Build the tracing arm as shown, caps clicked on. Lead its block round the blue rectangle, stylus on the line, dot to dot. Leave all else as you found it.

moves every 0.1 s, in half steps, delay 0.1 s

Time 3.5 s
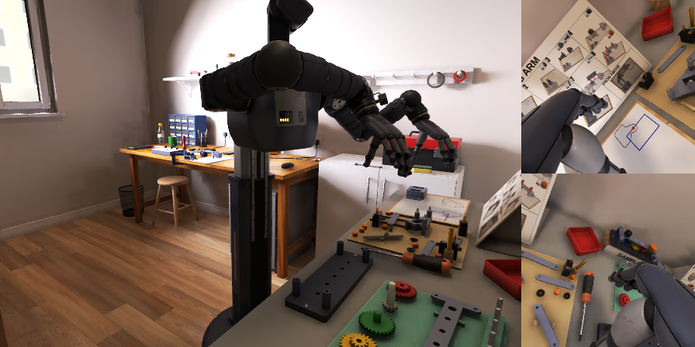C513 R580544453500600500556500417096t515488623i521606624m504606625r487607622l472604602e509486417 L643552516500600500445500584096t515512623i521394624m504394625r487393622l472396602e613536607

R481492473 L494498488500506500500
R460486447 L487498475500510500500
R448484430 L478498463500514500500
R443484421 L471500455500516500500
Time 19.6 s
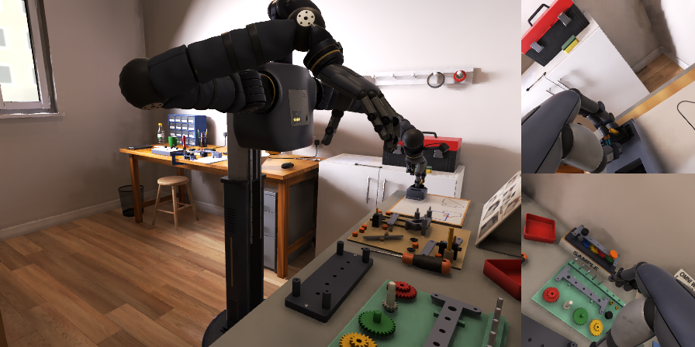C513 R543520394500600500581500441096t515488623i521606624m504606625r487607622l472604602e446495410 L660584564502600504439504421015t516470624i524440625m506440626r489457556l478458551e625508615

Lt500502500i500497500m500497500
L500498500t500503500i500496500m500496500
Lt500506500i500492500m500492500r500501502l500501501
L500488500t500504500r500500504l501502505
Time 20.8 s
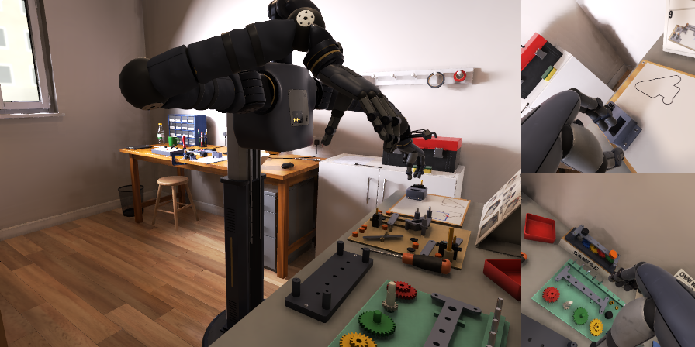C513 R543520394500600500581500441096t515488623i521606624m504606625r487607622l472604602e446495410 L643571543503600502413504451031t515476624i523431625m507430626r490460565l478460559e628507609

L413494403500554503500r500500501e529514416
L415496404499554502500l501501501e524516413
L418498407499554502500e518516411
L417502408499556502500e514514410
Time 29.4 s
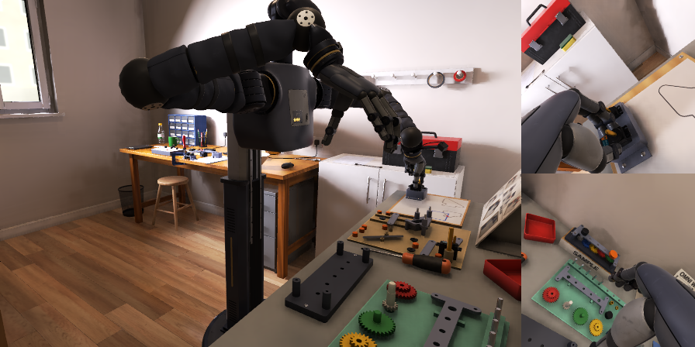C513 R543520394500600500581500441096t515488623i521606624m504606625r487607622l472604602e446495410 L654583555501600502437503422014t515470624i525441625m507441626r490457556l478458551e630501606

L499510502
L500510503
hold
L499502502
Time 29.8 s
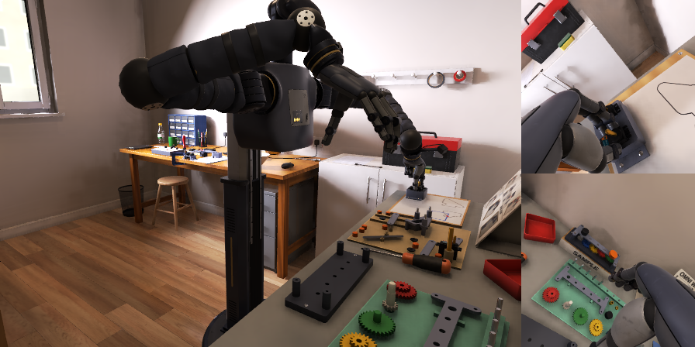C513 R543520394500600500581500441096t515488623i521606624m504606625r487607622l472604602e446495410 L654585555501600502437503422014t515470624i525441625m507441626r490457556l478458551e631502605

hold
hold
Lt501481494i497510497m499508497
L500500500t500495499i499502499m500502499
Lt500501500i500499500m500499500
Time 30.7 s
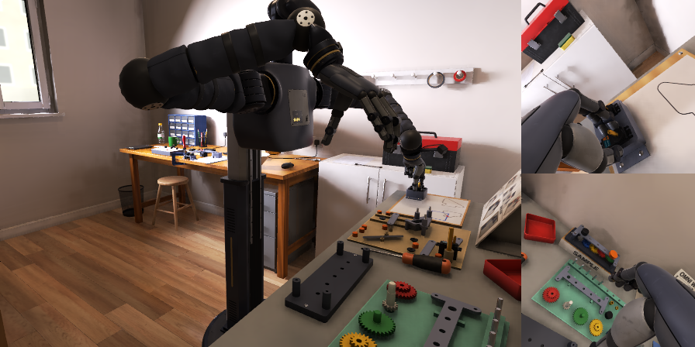C513 R543520394500600500581500441096t515488623i521606624m504606625r487607622l472604602e446495410 L654585555501600503437503422020t515473625i525438625m507438626r490457556l478458551e631502605

L501468496500502500500t500503500i499493500m500493500r500503504l501503504
L493452482500508500500m500497500r500502506l500501503
L482446464500518500500t500499500r500500504l500501502
L467456434500534500500r500500503l500500502
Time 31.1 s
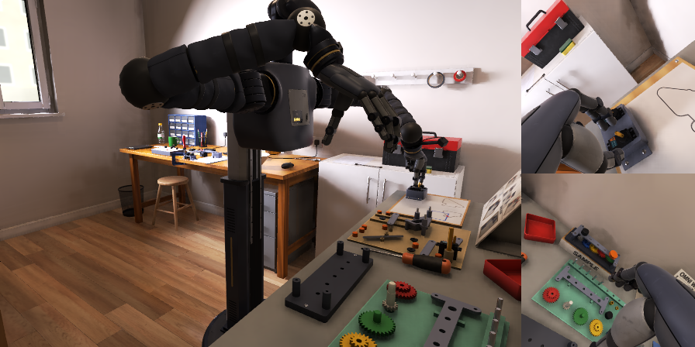C513 R543520394500600500581500441096t515488623i521606624m504606625r487607622l472604602e446495410 L653577552502600502434503425032t515477625i524430625m507430626r490460561l478460555e630499606

L454472409500548500500r500500502e522490449
L450482394499556502500r500500502l501500502e524490430
L449488390499556502500r500500502e523488424
L446490390499556502500r500500502l501500502e520492422
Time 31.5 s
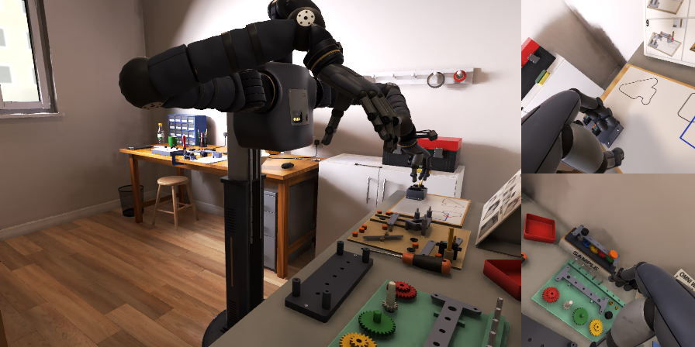C513 R543520394500600500581500441096t515488623i521606624m504606625r487607622l472604602e446494410 L643571532502600501411502454031t516476625i524430625m507430626r490460564l478461557e634497596

L446492390499558502500l500500502e513494417
L447498389499556502500e511494417
L448504387499556502500e504498412
L447514389499556502500e499506413
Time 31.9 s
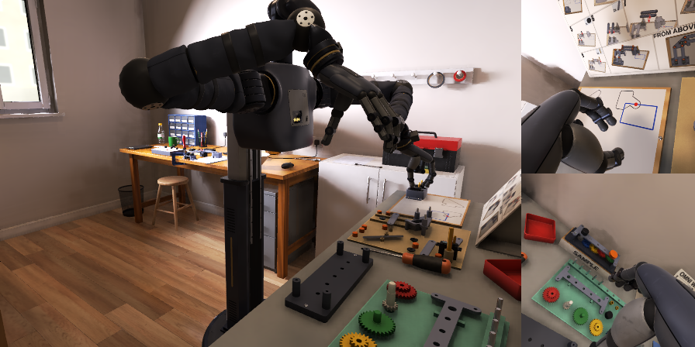C513 R543520394500600500581500441096t515488623i521606624m504606625r487607622l472604602e446495410 L631570507501600501400501496031t516476625i524430625m507430626r490460566l478461559e638495577

L448524394499554502500e495514421
L455526407499548502500e494514432
L464522422499540502500e493508444
L476524446499526502500
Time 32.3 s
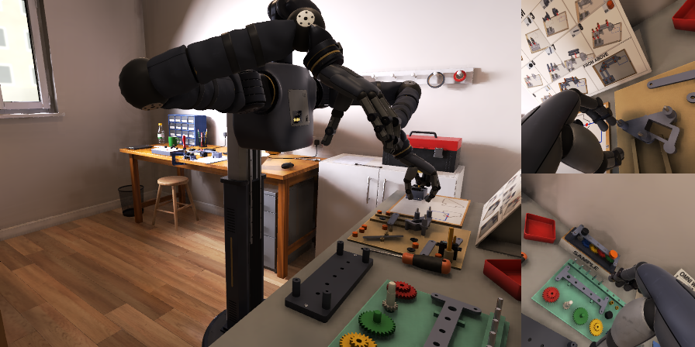C513 R543520394500600500581500441096t515488623i521606624m504606625r487607622l472604602e446495410 L621575485501600501406500534031t516476625i524430625m507430626r490460566l478461559e637497559

L486524469499516502500
L494514488497508500500
hold
hold
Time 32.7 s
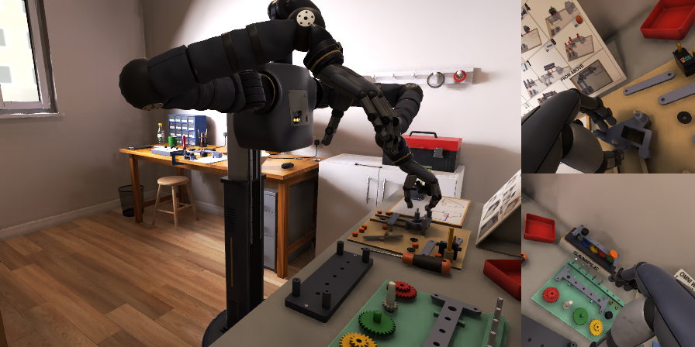C513 R543520394500600500581500441096t515488623i521606624m504606625r487607622l472604602e446495410 L618578478500600500410500545031t516476625i524430625m507430626r490460566l478461559e636499552

hold
hold
hold
L500514503t500496499i500502499m500502499
L501526506502500501500t500489498i499505499m499505499r500500498l501500499
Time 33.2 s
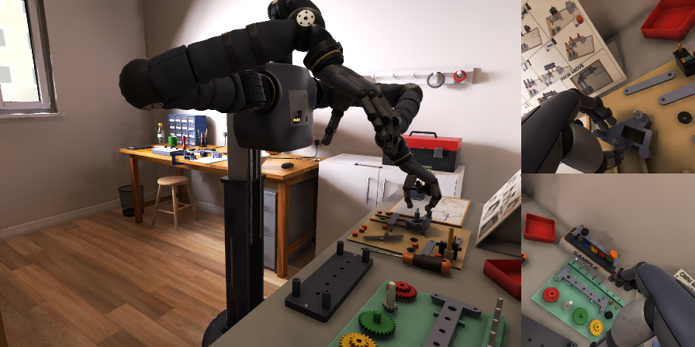C513 R543520394500600500581500441096t515488623i521606624m504606625r487607622l472604602e446495410 L618579479500600500410500544030t516476624i524431625m507431625r490460566l478461559e636500553

L501526506t500495499i500502499m500502499r501500500l501500500
L500522503t501489497i499505499m500505498r500500498l501500499
L500516500t499505501i500499501m500499501r500500501l500500501
L501510498
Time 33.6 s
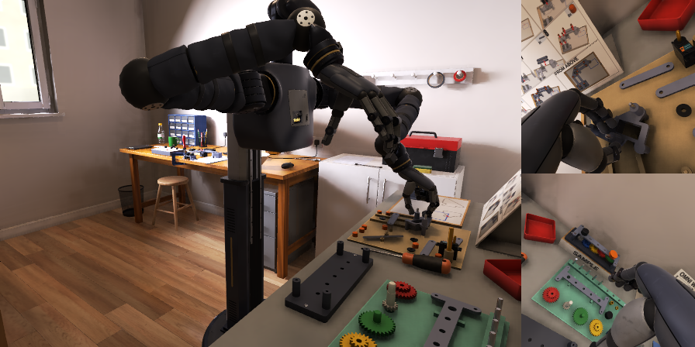C513 R543520394500600500581500441096t515488623i521606624m504606625r487607622l472604602e446495410 L618584479500600501410499544017t516467622i523435624m506435624r490460565l479461559e636503553

hold
Lt500503501
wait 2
Lt500494500i500505500m500505500
hold
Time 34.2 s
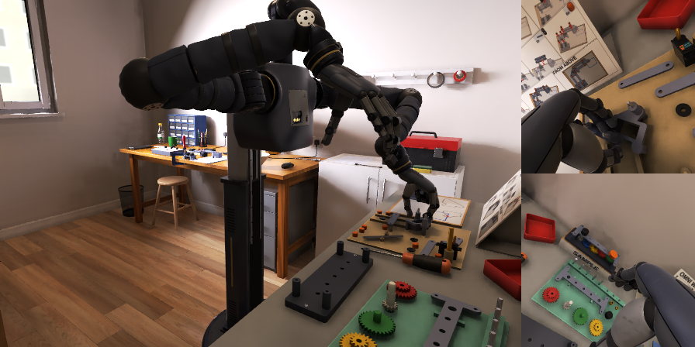C513 R543520394500600500581500441096t515488623i521606624m504606625r487607622l472604602e446495410 L618585479500600500410500544026t515474625i523433626m506433626r490460566l479461559e636504552

Lt500494500i500506500m500506500
Lt500495500i500506500m500506500
Lt500496500i500506500m500506500
Lt500495500i500506500m500506500
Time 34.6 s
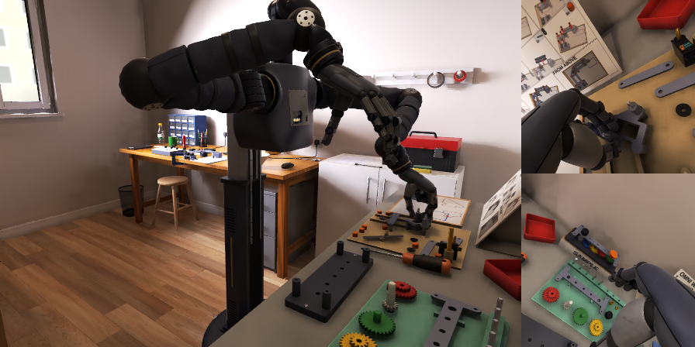C513 R543520394500600500581500441096t515488623i521606624m504606625r487607622l472604602e446495410 L618585479500600500410500544010t515466625i523441626m506441626r490460566l479461559e636504552

Lt500499500i500506500
Lt500496499i500503499m500503499
Lt501487495i499505497m500506496r500500498l500500498
Lt502478492i498508496m499509495r500500497
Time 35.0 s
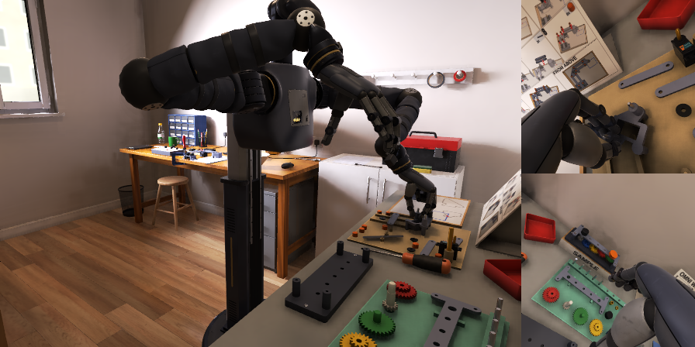C513 R543520394500600500581500441096t515488623i521606624m504606625r487607622l472604602e446495410 L618585479500600500410500544007t515465625i524444626m506444626r490460566l479461559e636504552

Lt502477491i498509496m499510495l501500497
Lt502479492i498510496r500500497
Li498511496m500510495r500500497l501499498
Ll501500498
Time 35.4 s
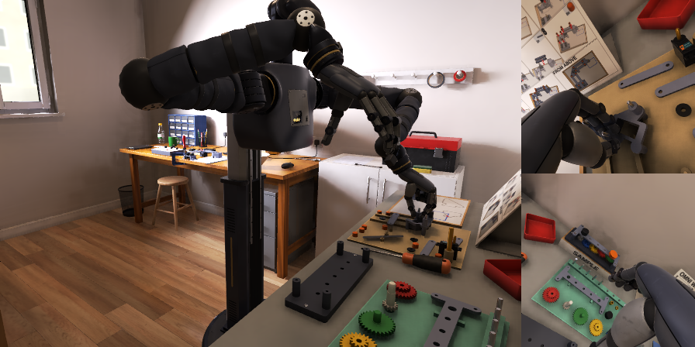C513 R543520394500600500581500441096t515488623i521606624m504606625r487607622l472604602e446495410 L618585479500600500410500544004t515463624i524444625m506444625r490460562l479460556e636504552

Lr500500497l500500498
L500494503
L500482503r500499497l500500498
L511470511500496500500e505474514
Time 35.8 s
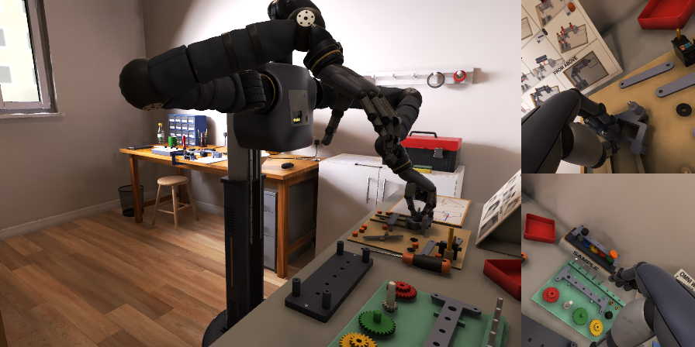C513 R543520394500600500581500441096t515488623i521606624m504606625r487607622l472604602e446495410 L618583480500600500410500544004t515463624i524444625m506444625r490460559l479460554e636503553

L528464526500492500500r500499498l500499498
L549464548500484500500
Re501500498 L574466574500476500500r499499498e511474587
L587470590500472500500e506472600
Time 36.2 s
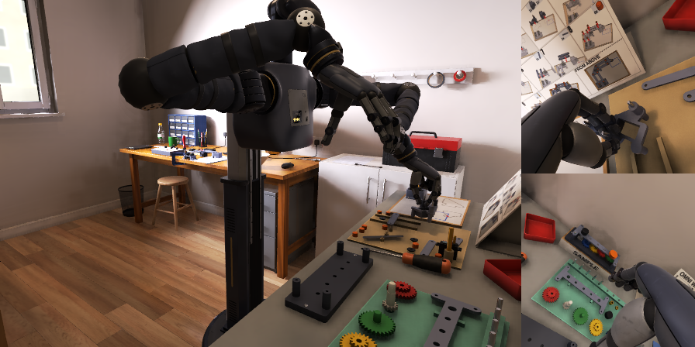C513 R543520393500600500581500441096t515488623i521606624m504606625r487607622l472604602e446495410 L629576490500600500406500533004t515463624i524444625m506444625r490459557l479459552e638496566

L587470590500470500500l500499499e498478597
L585478590500470500500e492486595
L586490594500470500500r500498499e486494593
L588502598500468500500e482502589
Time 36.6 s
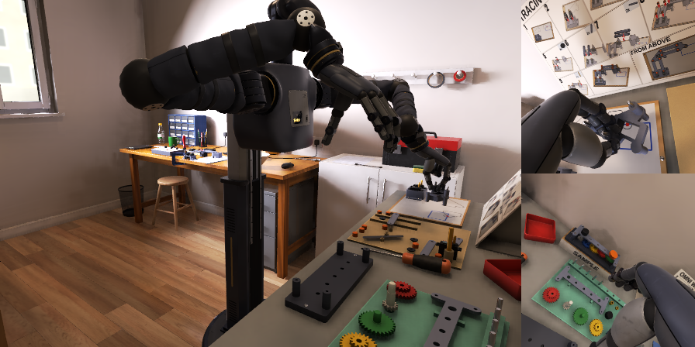C513 R543520394500600500581500441096t515488623i521606624m504606625r487607622l472604602e446495410 L646571508500600500401500514004t515463624i524444625m506444625r490458556l478459551e637493583

L586512599500468500500e480508575
L582514593501470498500e480508565
L580518587501472498500e482508549
L568524572500478500500e486508535
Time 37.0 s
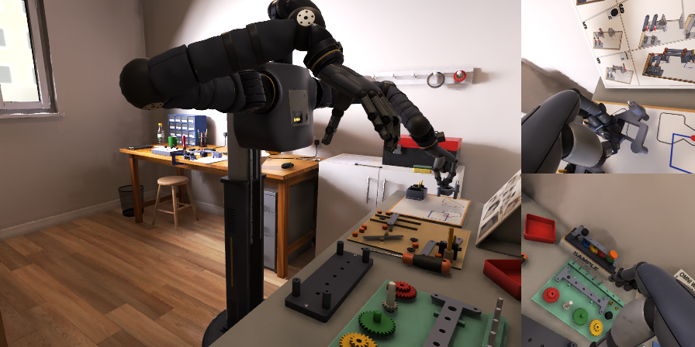C513 R543520394500600500581500441096t515488623i521606624m504606625r487607622l472604602e446495410 L666574532500600500401500488004t515463624i524444625m506444625r490457556l478458551e632495603

L549528551500484500500
L528528529501490498500
L510526510
L502520501
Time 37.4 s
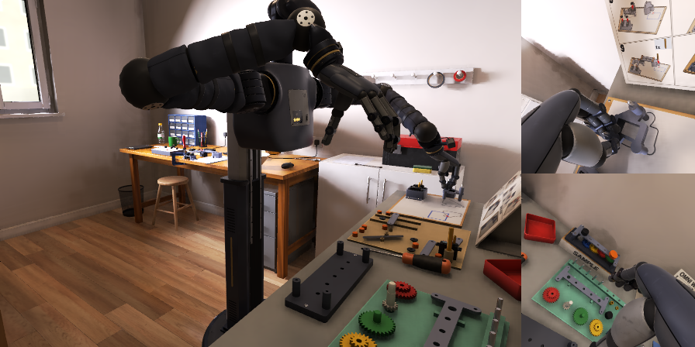C513 R543520394500600500581500441096t515488623i521606624m504606625r487607622l472604602e446495410 L673580539500600500402499480004t515463624i524444625m506444625r490457556l478458551e631496605

hold
hold
hold
hold
L502506497502498494500
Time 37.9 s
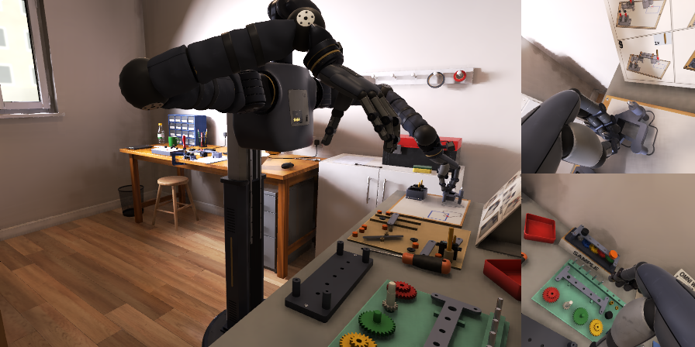C513 R543520394500600500581500441096t515488623i521606624m504606625r487607622l472604602e446495410 L673582539500600500402500480004t515463624i524444625m506444625r490457556l478458551e631497604

L504514495504496488500
L502514497
L503508500
hold
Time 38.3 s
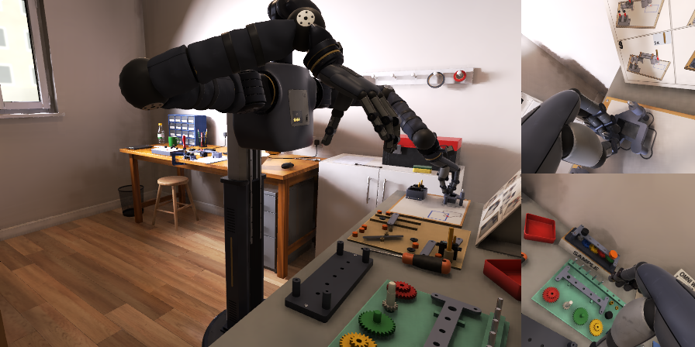C513 R543520394500600500581500441096t515488623i521606624m504606625r487607622l472604602e446495410 L674584538505600502403505478004t515463624i524444625m506444625r490457556l478458551e632499602

L499500502i497511496
hold
hold
Lt502485494i497509496m500508496
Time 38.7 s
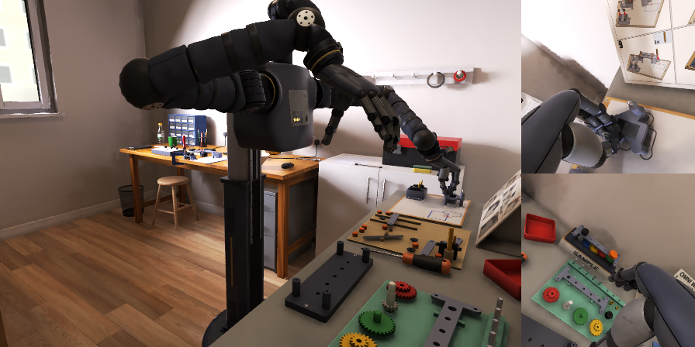C513 R543520394500600500581500441096t515488623i521606624m504606625r487607622l472604602e446495410 L674584539505600502403505478004t515463624i524444625m506444625r490457556l478458551e632499602

Lt501495499i499503499m500503499
L502498501t500501500i500499500m500499500
Lt500502500i500498500m500498500
Lt500503500i500497500m500496500
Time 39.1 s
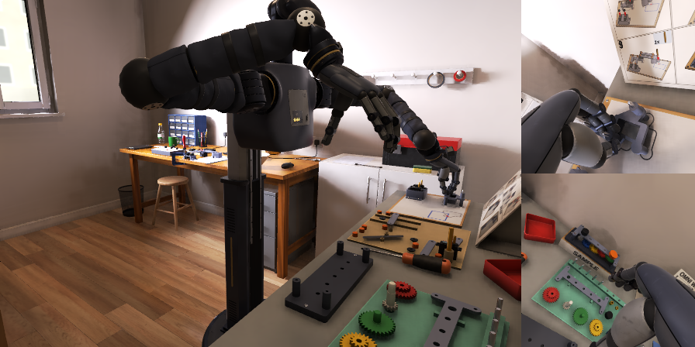C513 R543520394500600500581500441096t515488623i521606624m504606625r487607622l472604602e446495410 L675584539505600502403505478008t515465624i525442626m506442626r490457556l478458551e632499602

Lt500504500i500496500m500496500
L498496499t500508500i500491500m500491500r500502504l500501504
L498490499t500506500i500493500m500493500l500501503
L500480500i499495500m500496500r500502507l501502506
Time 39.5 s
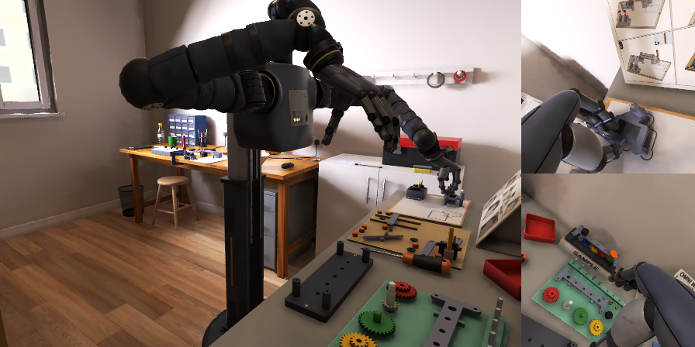C513 R543520394500600500581500441096t515488623i521606624m504606625r487607622l472604602e446495410 L674584539505600502403505478019t515470624i524436626m506436626r490458557l478459553e632499602

L499470502r500501504l500501503
L495456514500498500500r500500502l500500503
L488446531500494500500r500500502l500500502e482480537
L476446565500490500500r500500502e466482564
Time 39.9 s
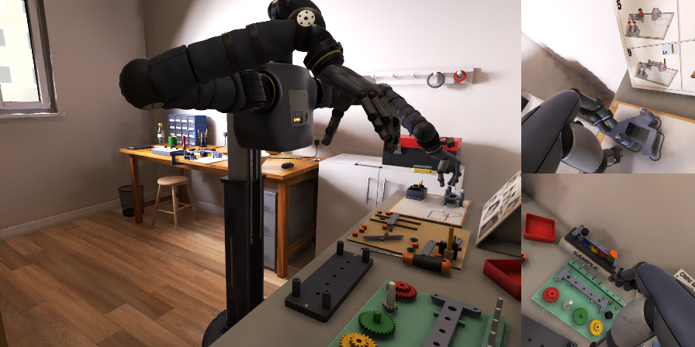C513 R543520394500600500581500441096t515488623i521606624m504606625r487607622l472604602e446495410 L673574542505600502403505476024t515473624i524433626m506434626r490459562l478460557e630495608

L464450593499486502500
L456452607499484502500r500500502l501500501
L452452612500484503500
L455456614500484503500
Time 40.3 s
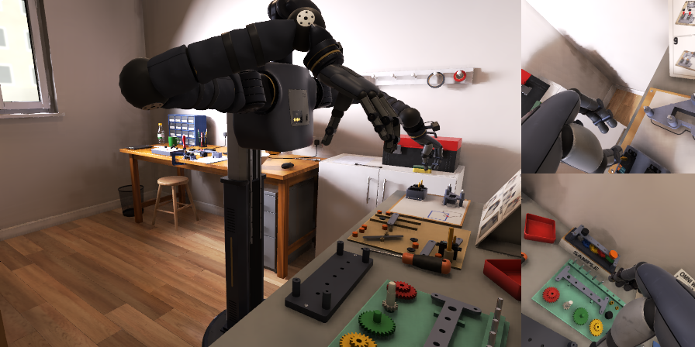C513 R543520394500600500581500441096t515488623i521606624m504606625r487607622l472604602e446495410 L664563564504600501406504465024t515473624i523433626m506434626r490459565l479460559e614497629

L458462614500482503500r500501501
L458470614500482503500e388542573
L456476613498482503500e381542563
L455482611498482503500e379540549
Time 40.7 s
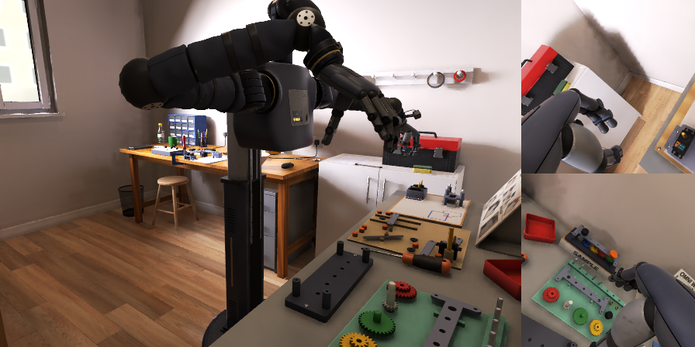C513 R543520394500600500581500441096t515488623i521606624m504606625r487607622l472604602e446495410 L654556589502600500412502453024t515473624i523433626m506434626r490460566l479460559e589505646

L454486609500482503500
L457490595502484501500
L462494582502488501500
L472498562499490502500
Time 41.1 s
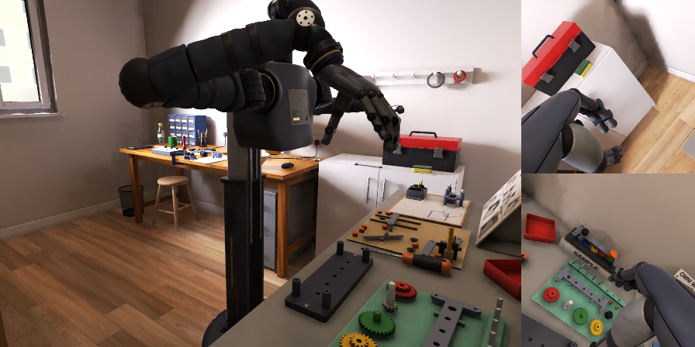C513 R543520394500600500581500441096t515488623i521606624m504606625r487607622l472604602e446494410 L644553610501600500418501443024t515473624i523433626m506434626r490460566l479460559e565510652

L483500542e456512501
L493500522500496500500
hold
hold
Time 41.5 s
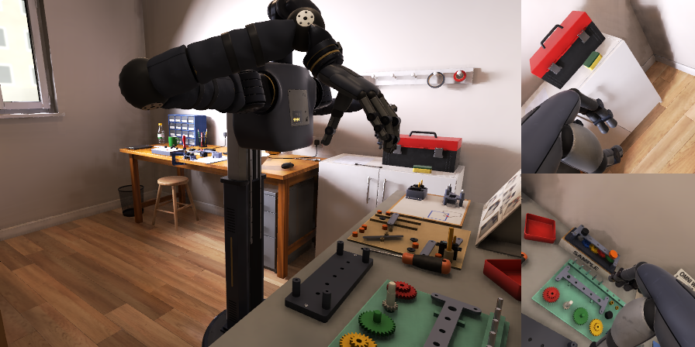C513 R543520394500600500581500441096t515488623i521606624m504606625r487607622l472604602e446495410 L642553616501600500420500440024t515473624i523433626m506434626r490460566l479460559e558512652

hold
hold
B500500497
B500500491
B500500482
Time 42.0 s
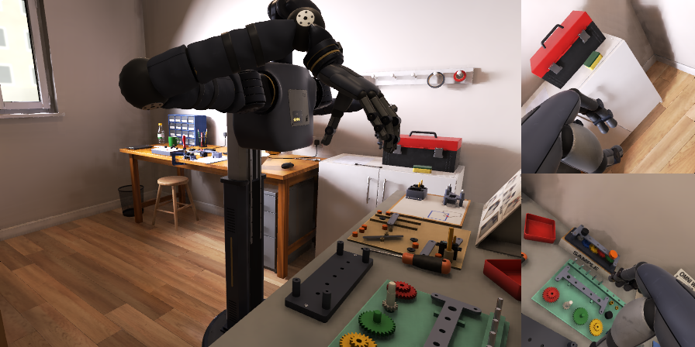C513 R543520394500600500581500441096t515488623i521606624m504606625r487607622l472604602e445495410 L642553616501600500420500440024t515473624i523433626m506434626r490460566l479460559e559512652

B500500475
R498500499 L500500497 B500500469
B500500463
R497500500 B500500456
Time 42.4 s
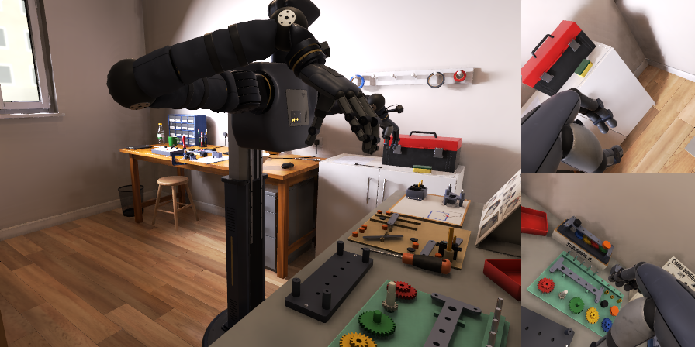C513 R530520391500600500575500434096t515488623i521606624m504606625r487607622l472604602e433495417 L648554604501600500415500447024t515473624i523433626m506434626r490460566l479460559e571512646

B500500450
B500500445
R498500499 L500500497 B500500440
L500500497500502500500 B500500435
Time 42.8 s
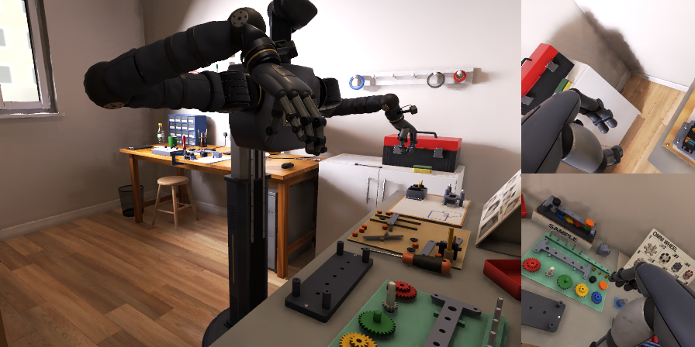C513 R510520390500600500566500425096t515488623i521606624m504606625r487607622l472604602e419495427 L656554584501600500409500459024t515473624i523433626m506434626r490460566l479460559e583512638

B500500431
B500500427
B500500424
B500500422
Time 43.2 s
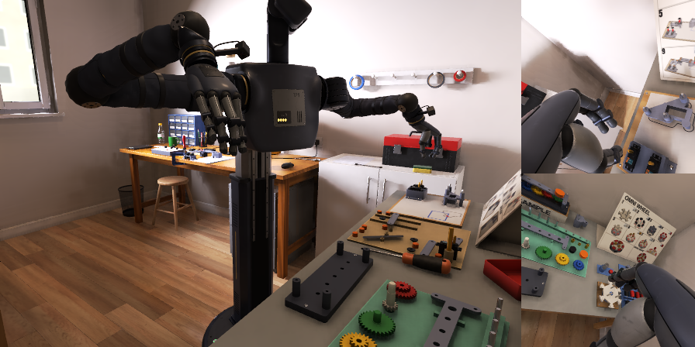C513 R479520392500600500548500412096t515488623i521606624m504606625r487607622l472604602e398495448 L663554552500600500402500480024t515473624i523433626m506434626r490460566l479460559e603512620

R499500502 B500500420
B500500418
B500500417
B500500417
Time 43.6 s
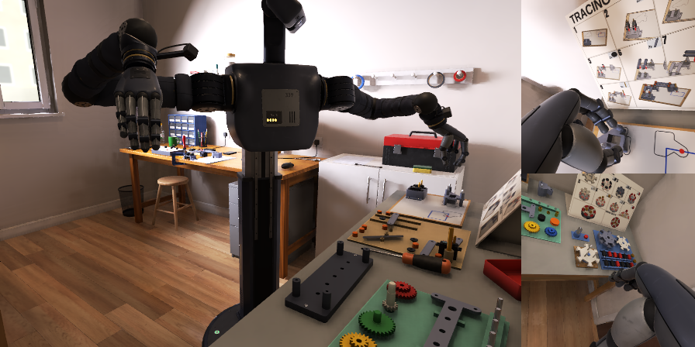C513 R441520406500600500522500403096t515488623i521606624m504606625r487607622l472604602e377495486 L661554508500600499400500508024t515473624i523433626m506434626r490460566l479460559e624512587

B500500417
B500500418
B500500420
B500500423
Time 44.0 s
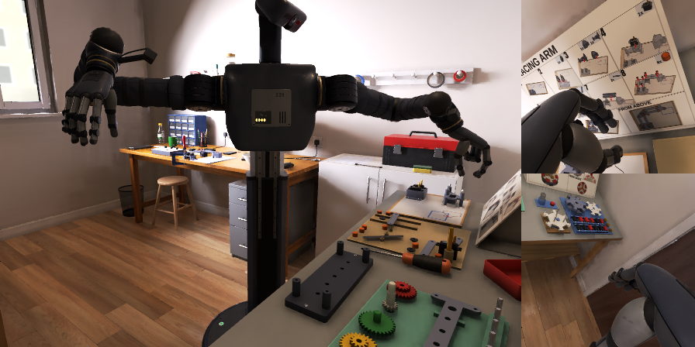C513 R410520427500600500497500400096t515488623i521606624m504606625r487607622l472604602e368495521 L649554471500600499405500533024t515473624i523433626m506434626r490460566l479460559e634512556

B500500425
B500500428
B500500432
B500500437
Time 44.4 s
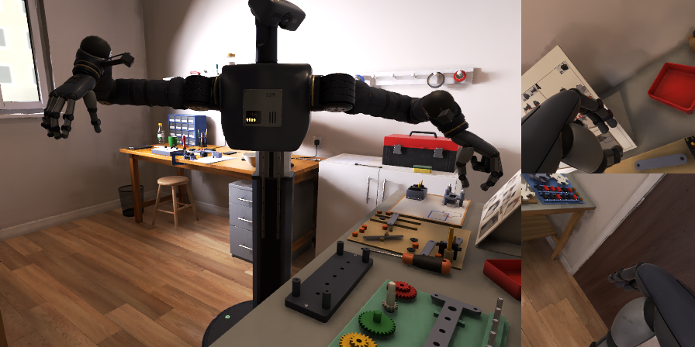C513 R390520449500600500477500403096t515488623i521606624m504606625r487607622l472604602e368495545 L633554444500600499414500551024t515473624i523433626m506434626r490460566l479460559e635512534

B500500442
R501500498 B500500447
B500500453
B500500459
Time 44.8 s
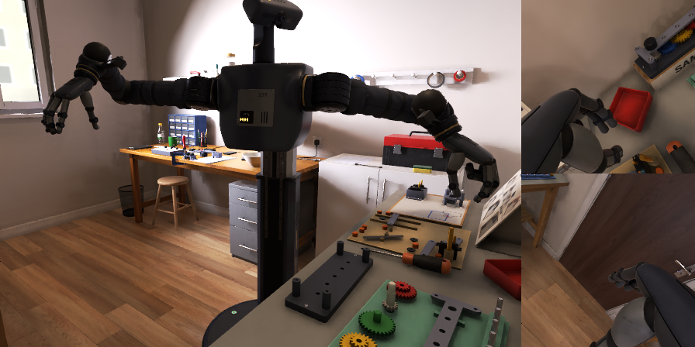C513 R376520474500600500458500409096t515488623i521606624m504606625r487607622l472604602e373495575 L612554421500600499426500567024t515473624i523433626m506434626r490460566l479460559e632512507

L502500501 B500500465
B500500472
B500500478
R501500498 L503500500 B500500485
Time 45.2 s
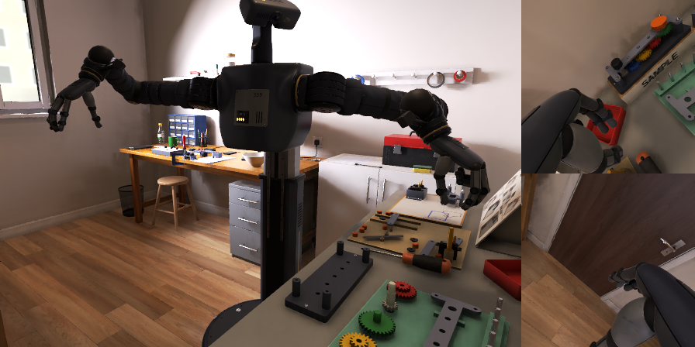C513 R370520487500600500450500414096t515488623i521606624m504606625r487607622l472604602e377495585 L601554412500600499432500574024t515473624i523433626m506434626r490460566l479460559e629512498

R501500496 L503500500500498500500 B500500492
L502500501 B503500498
R500498500 B511500501
R498500499 B522500501
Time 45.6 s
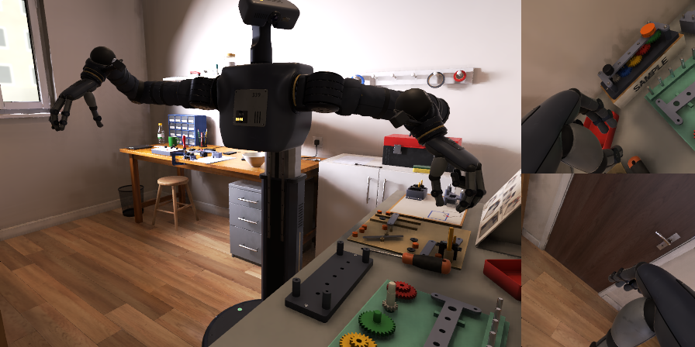C513 R369520490500600500447500415096t515488623i521606624m504606625r487607622l472604602e377495587 L598553408500600499434501575024t515473624i523433626m506434626r490460566l479460559e627512493

B534500501
B544500500
B553500500
B559500500
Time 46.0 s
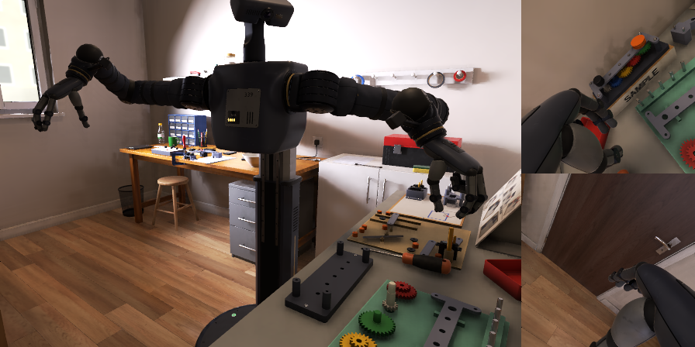C513 R362520479500600500447500415096t515488623i521606624m504606625r487607622l472604602e370495576 L591553397500600499434501575024t515473624i523433626m506434626r490460566l479460559e621512482

B562500500
B564500500
B564500501
B560500501
